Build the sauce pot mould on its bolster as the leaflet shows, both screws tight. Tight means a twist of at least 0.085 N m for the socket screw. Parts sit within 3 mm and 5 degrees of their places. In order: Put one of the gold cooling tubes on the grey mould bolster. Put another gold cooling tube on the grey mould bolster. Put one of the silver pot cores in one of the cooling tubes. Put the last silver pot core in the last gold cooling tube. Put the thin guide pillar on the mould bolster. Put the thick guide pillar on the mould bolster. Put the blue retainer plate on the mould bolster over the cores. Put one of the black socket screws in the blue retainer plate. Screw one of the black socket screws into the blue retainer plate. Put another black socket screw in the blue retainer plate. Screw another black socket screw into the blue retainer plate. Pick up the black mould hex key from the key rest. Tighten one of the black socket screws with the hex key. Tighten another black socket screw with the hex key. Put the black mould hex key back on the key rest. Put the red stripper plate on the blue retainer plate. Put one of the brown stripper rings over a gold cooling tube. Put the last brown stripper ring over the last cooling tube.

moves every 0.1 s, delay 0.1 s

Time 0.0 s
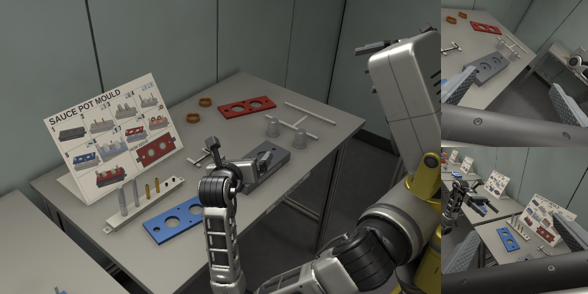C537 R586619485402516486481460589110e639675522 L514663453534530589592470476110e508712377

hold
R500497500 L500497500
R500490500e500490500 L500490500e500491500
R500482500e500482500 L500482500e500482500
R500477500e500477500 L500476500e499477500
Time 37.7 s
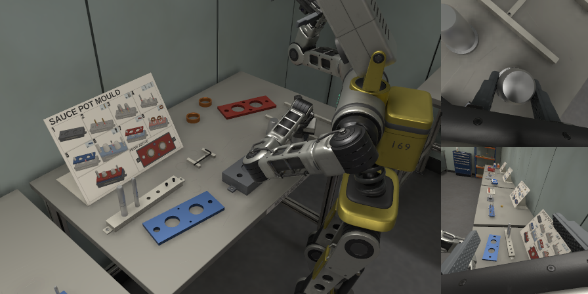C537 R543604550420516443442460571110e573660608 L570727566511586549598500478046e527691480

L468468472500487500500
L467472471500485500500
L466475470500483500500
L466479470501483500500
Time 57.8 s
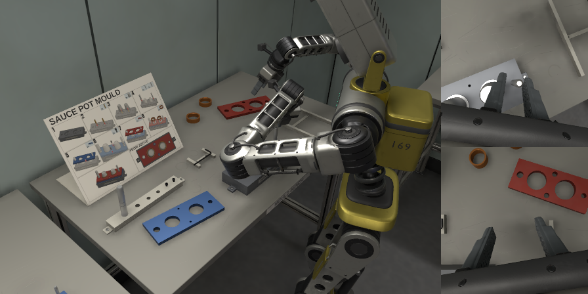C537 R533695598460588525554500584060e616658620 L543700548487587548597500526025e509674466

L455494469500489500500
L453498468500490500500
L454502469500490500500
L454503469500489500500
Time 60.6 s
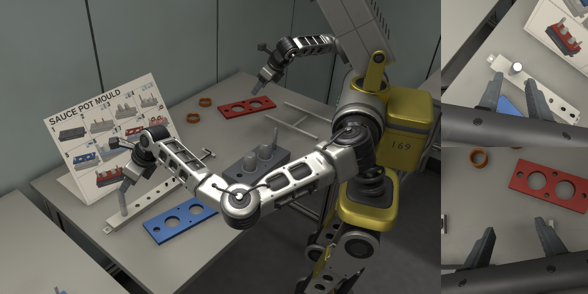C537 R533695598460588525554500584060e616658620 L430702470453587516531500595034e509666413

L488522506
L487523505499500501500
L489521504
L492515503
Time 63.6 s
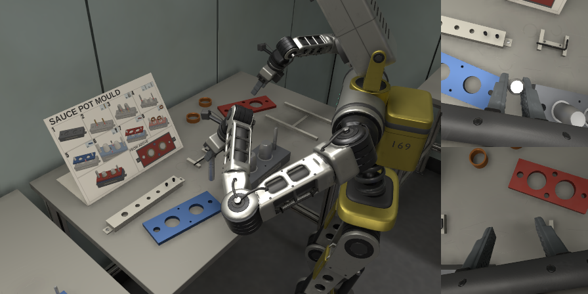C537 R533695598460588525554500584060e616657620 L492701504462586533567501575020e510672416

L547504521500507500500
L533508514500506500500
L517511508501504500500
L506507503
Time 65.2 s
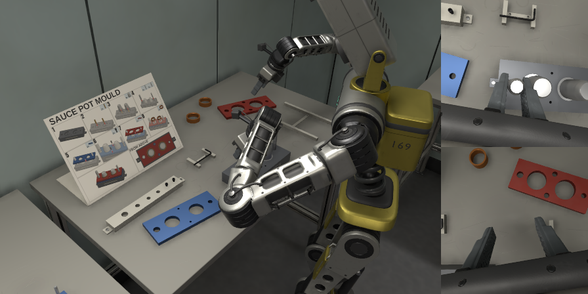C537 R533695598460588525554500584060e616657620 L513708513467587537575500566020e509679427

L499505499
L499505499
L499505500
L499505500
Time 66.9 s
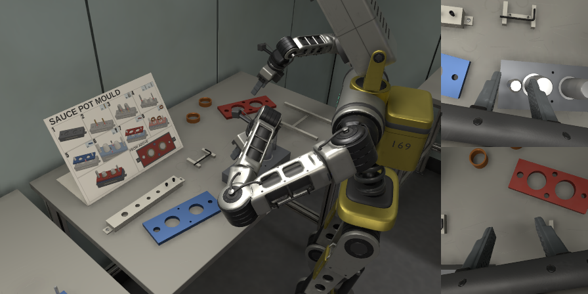C537 R533695598460588525554500584060e616657620 L512705513467587537577502563041e508676427

L472487473483528504511
L468499470483531503500
L470506472484532502510
L472513474485532501500
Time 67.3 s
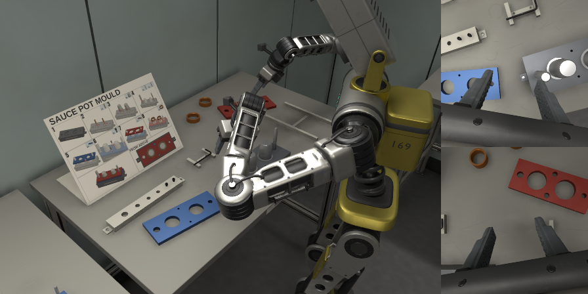C537 R533695598460588525554500584060e616657620 L502698503475593527595517527064e506665419

L473517474485533500511
L472521473486534499500
L471525472487534499510
L469530471488533498500
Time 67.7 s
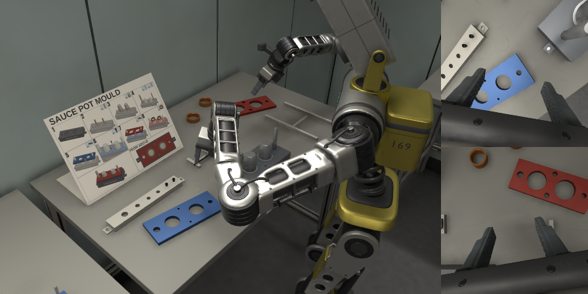C537 R533695598460588525554500584060e616657620 L490704492486598516595518475085e508663413

L469534471490531497511
L470535473491528496500
L473533475493525496504
L479525481495519497500
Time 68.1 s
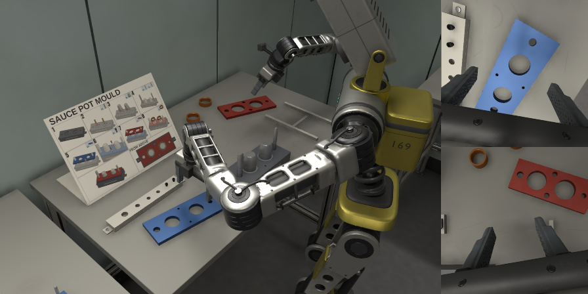C537 R533695598460588525554500584060e616657620 L476718479496600505575506434106e509664411

L486517487497512499500
L493508494
hold
hold
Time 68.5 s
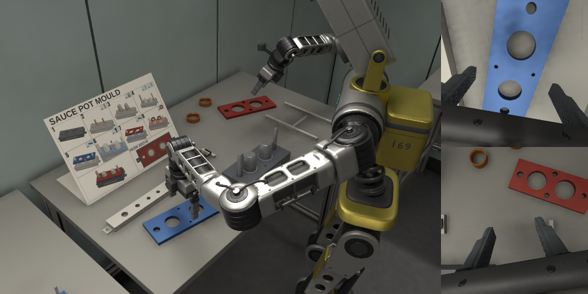C537 R533695598460588525554500584060e616657620 L470727473500600500560500420110e509666413

L500500500500500500500
L500500500
L500501500
L501506501
L501514501
L501520500
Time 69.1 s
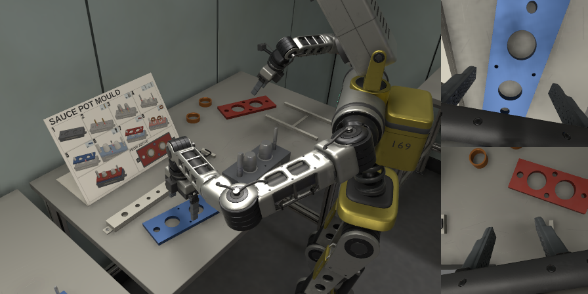C537 R533695598460588525554500584060e616657620 L470728473499600500560500420110e509666413

L501523500
L501520500500501500500
L501514500
L500507500500500500500
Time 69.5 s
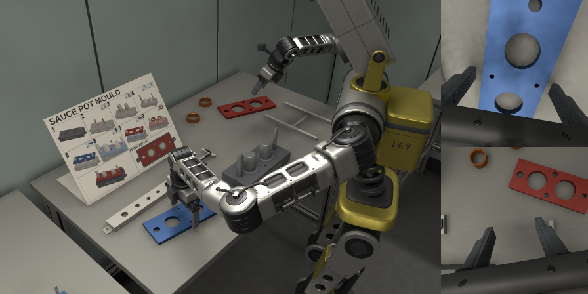C537 R533695598460588525554500584060e616657620 L470736473500600500560500420110e510670414

hold
hold
L500500500500500500460
L500500500500500500460
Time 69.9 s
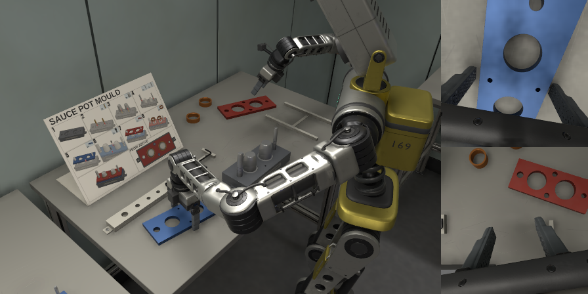C537 R533695598460588525554500584060e616657620 L470738473500600500560500420110e510670414

L500500500500500500460
L500500500500500500490
L500500500500500500490
L500500500500500500490
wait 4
L500489500
L500477501
L502462504500499500500
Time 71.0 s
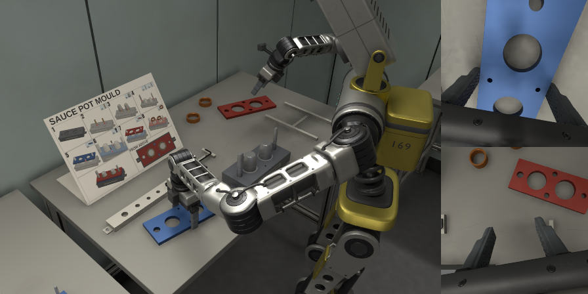C537 R533695598460588525554500584060e616657620 L471737473500600500560499420096e510670414

L506451507500498500500
L511448511500497500500
L516451516500497500500
L523458522500497500500
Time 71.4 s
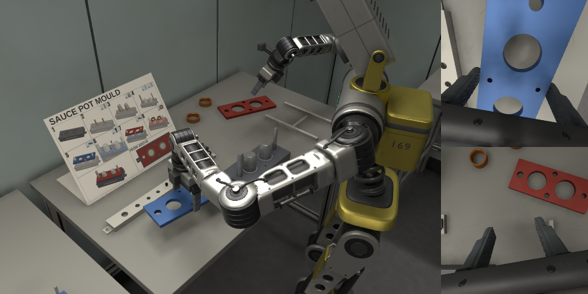C537 R533695598460588525554500584060e616657620 L473719476500600500562500422096e508664413

L527463527500497500500
L532470530500497500500
L534475532500497500500
L535480534500497500500
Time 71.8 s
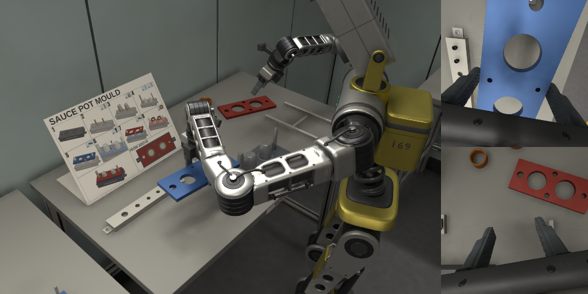C537 R533695598460588525554500584060e616657620 L484704487500600499566500425096e505659419

L536483535501497500500e492490527
L537487535501497500500e493484528
L538490535500498500500e494489535
L538494536500498500500e496496539
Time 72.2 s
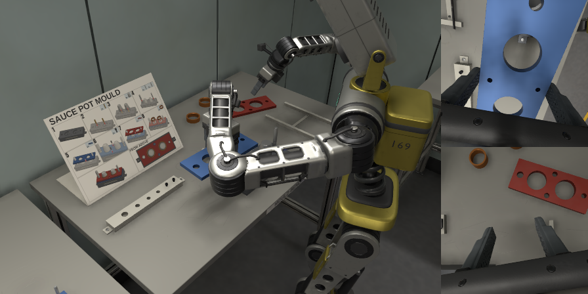C537 R533695598460588525554500584060e616657620 L500697502500600500570500429096e502655431

L538498536500498499500e498498539
L538501536500498500500
L538504535500498500500
L536506534501498500500
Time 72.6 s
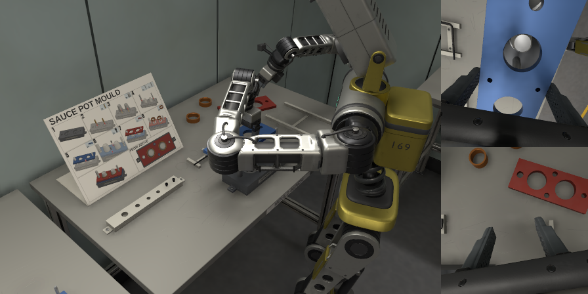C537 R533695598460588525554500584060e616658620 L516697517500600499572500431096e501654448

L532509531501498500500
L522511521
L511511510500499499500
L503506503
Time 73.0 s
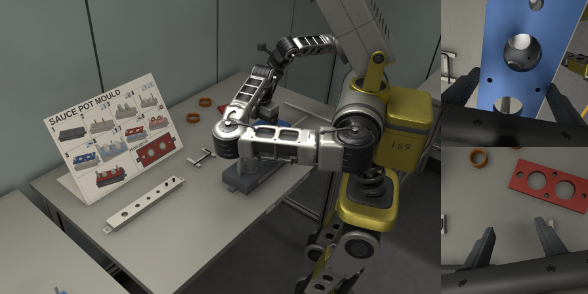C537 R533695598460588525554500584060e616658620 L529701530499600499574500433096e504656463

hold
hold
hold
R500500500 L500499499500500501500
L500501499
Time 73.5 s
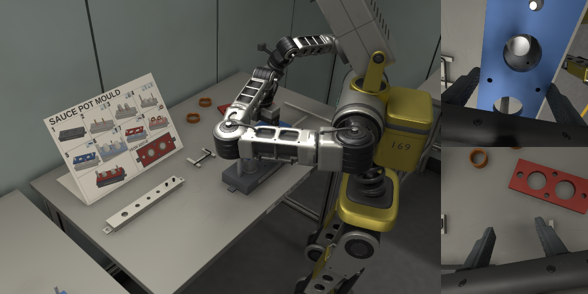C537 R533695598460588525554500584060e616658620 L530703531500600500575499434096e504657464

L500503500
L500505500
L500507500
L500509500
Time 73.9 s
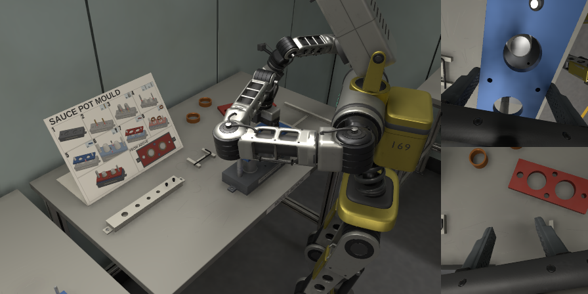C537 R533695598460588525554500584060e616658620 L530705530500600500575500434096e504658464

L500515500
L500521500
L500525500
L500525500
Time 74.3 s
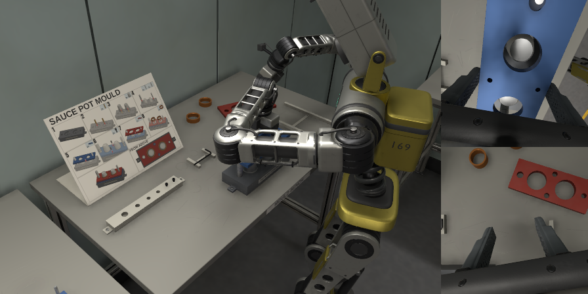C537 R533695598460588525554500584060e616658620 L530712531499600500575500433096e505661463

L500523500
L500520500
L500516500
L500513499
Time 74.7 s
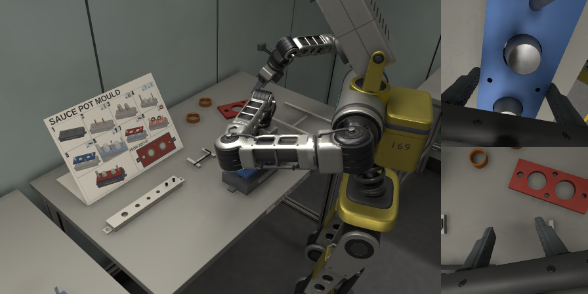C537 R533695598460588525554500584060e616658620 L530723531499600500575500434096e506667463

L500509500
L500505500
L500501500
hold
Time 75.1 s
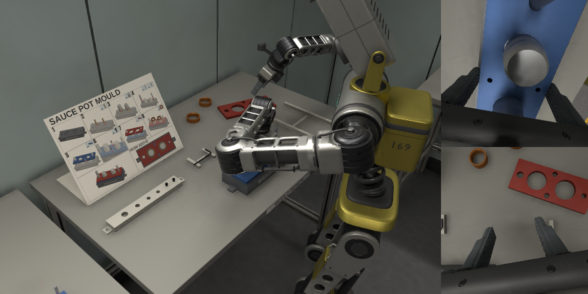C537 R533695598460588525554500584060e616658620 L530728531500600500575500434096e506669463

hold
L500500499500500501512
hold
hold
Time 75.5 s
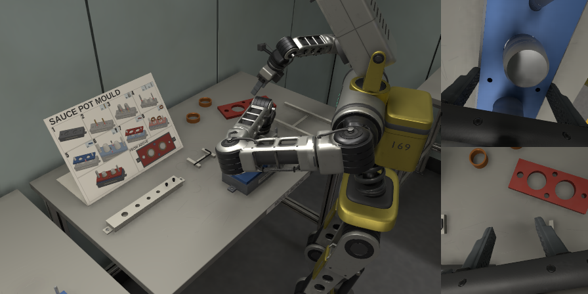C537 R533695598460588525554500584060e616658620 L530728530499600500575501433108e506669463

L500500500
L500494500
L500483500500498500500
L495470499500491500484
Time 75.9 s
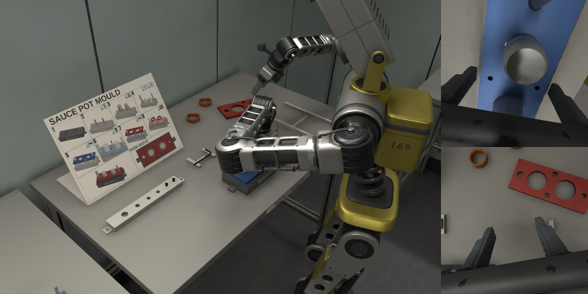C537 R533695598460588525554500584060e616658620 L530726530499600500575501434108e506669463

L488459497500480499500
L476459493500470499482
L463469489500465500500
L454482487500464500489
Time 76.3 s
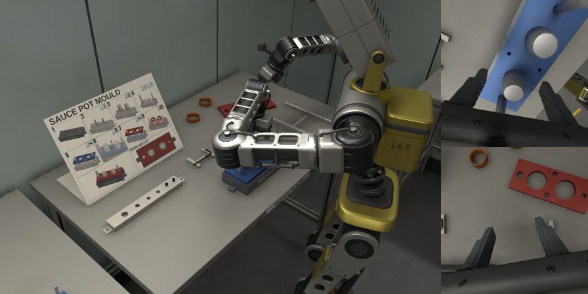C537 R533695598460588525554500584060e616658620 L522710528499600500593501462079e504662460

L451492486500464500500
L450500486500464500488
L450506486500463500500
L450511486500464500489
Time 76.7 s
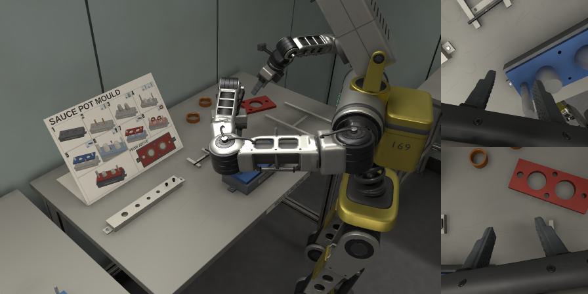C537 R533695598460588525554500584060e616658620 L501708522500600500599500516056e502659451

L450515486500465500500
L450519486500467501490
L450523486500471501500
L452525486500474501490
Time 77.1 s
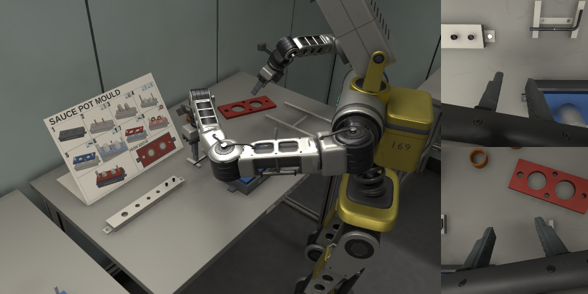C537 R533695598460588525554500584060e616658620 L480715516500600500578500563035e502661448

L453525487500476501500
L461522489500481501495
L472516493501487501500
L484509496501493501500
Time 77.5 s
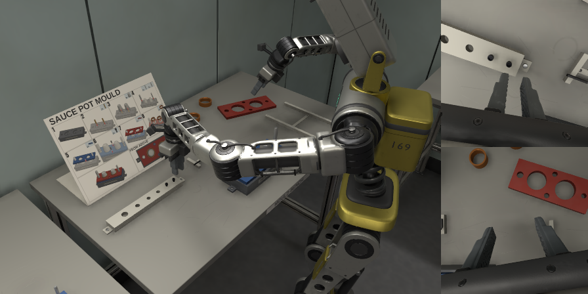C537 R533695598460588525554500584060e616658620 L461724511500600500553500585020e503664452

L493504499
hold
hold
hold
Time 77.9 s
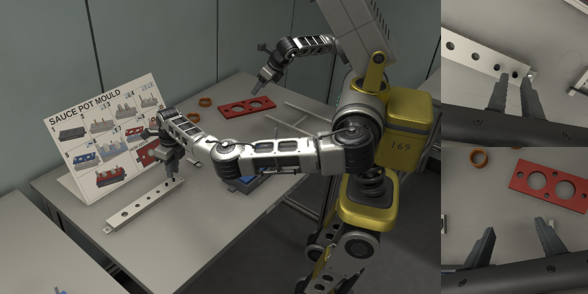C537 R533695598460588525554500584060e616658620 L458726510500600501550500587020e503665454

hold
L501506500499500500500
L501513500
L501515501
L500512500
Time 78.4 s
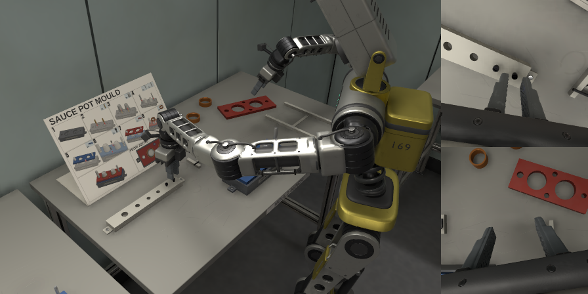C537 R533695598460588525554500584060e616658620 L459729510500600500550501587020e504666454

L500507500
hold
L500500500
L500500500500500500480
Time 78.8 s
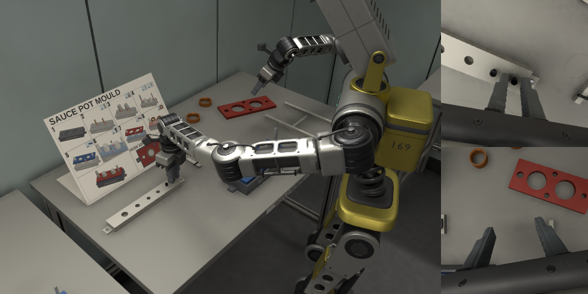C537 R533695598460588525554500584060e616658620 L459732510500600500550501587020e504667455

hold
hold
hold
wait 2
L500491500500499500500
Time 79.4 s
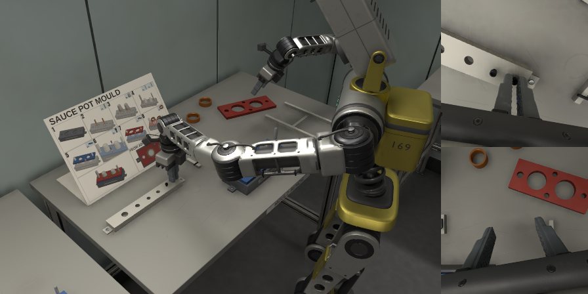C537 R533695598460588525554500584060e616658620 L459732510500600500550501587009e504667455

L503482500500497500500
L514474503500492500500
L527472505500488499500
L537472507500487499500
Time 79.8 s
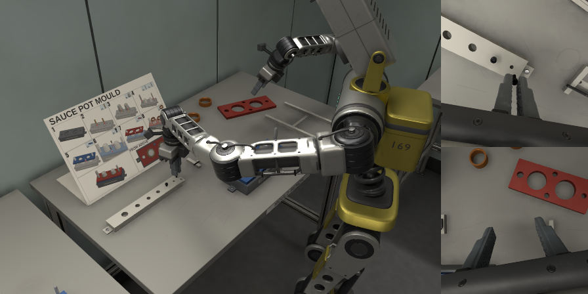C537 R533695598460588525554500584060e616658620 L463724511499600500543500590009e503665452

L542472508500488499500
L544473508500487500500
L544474508499486500500e500499496
L545477508499484499500e500499502
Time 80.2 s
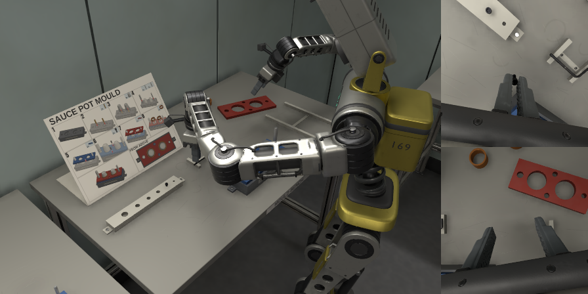C537 R533695598460588525554500584060e616658620 L481712514499600500525500597009e502662446

L546480509500483499500e500499504
L545483509500482499500e499493505
L545486508500482499500e499490508
L545490509500482499500e499490509
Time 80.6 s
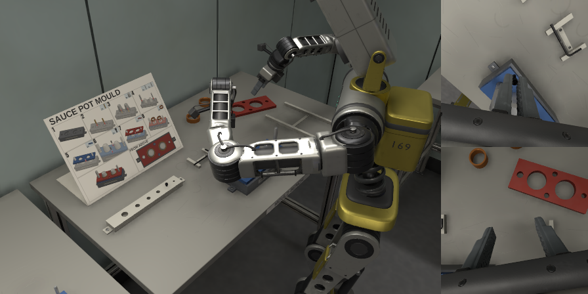C537 R533695598460588525554500584060e616658620 L500704518499600500499500600009e502661447

L545493509500483500500e500488514
L546497509500482500500e501491517
L548501509500482499500
L545509508500482499500
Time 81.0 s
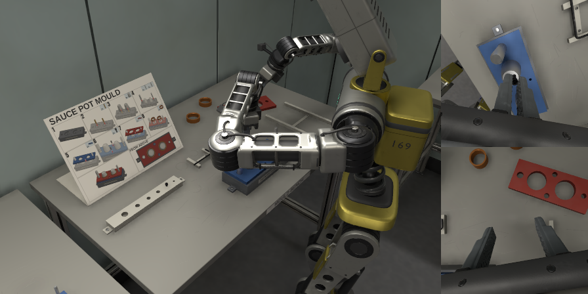C537 R533695598460588525554500584060e616657620 L520701522499600500473500596009e502656452

L539516507500482499500
L529527505500483500500
L520534504500486500500
L510531502500490500500
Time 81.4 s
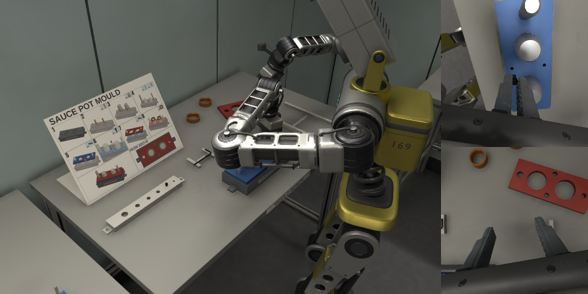C537 R533695598460588525554500584060e616657620 L535710525500600500450500586009e504661460

L503522500500495500500
L500511500
hold
L500500500
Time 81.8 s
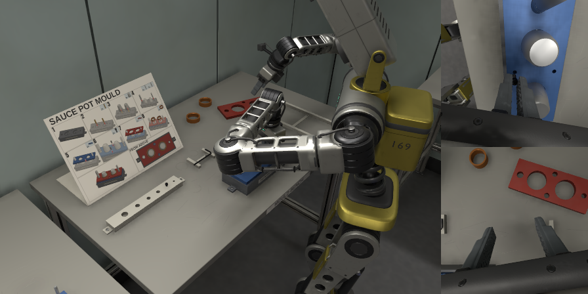C537 R533695598460588525554500584060e616657620 L536718525500600499444500583009e505667460

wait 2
L499502500
L499505500501500499500
L500506500
L500505500
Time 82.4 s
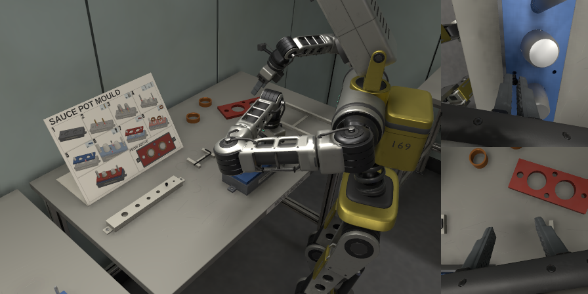C537 R533695598460588525554500584060e616657620 L536719525500600500444500583009e505667460

L500504500
L500504500
L500503500
L500503500
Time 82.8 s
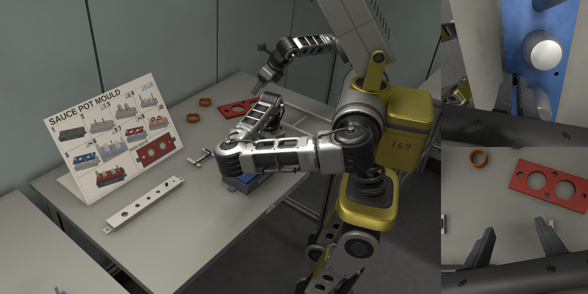C537 R533695598460588525554500584060e616657620 L536721525500600500444500583009e505669459

hold
hold
hold
L500502500
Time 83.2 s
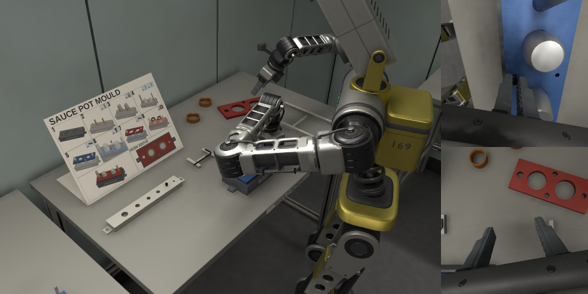C537 R533695598460588525554500584060e616657620 L536722525500600500444500583009e506669459

L500505500
L500507500
L500506500500504500500
L500504500500524500500
